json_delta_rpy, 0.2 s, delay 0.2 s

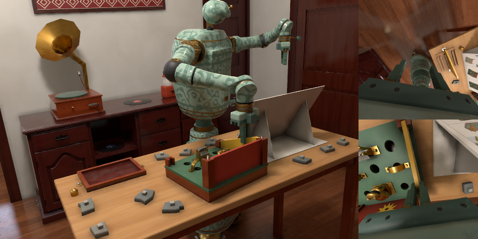R 443 -492 122, 0 1 -100, 38 93 1, 9. L 390 322 323, 0 0 -100, 37 -93 0, 62. Base. Camera 835 -1567 555, -52 81 -29, 85 52 -6

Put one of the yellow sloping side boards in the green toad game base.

{"right": {"position": {"x": -0.5, "y": -0.4, "z": -0.9}, "grip": 0.22}}
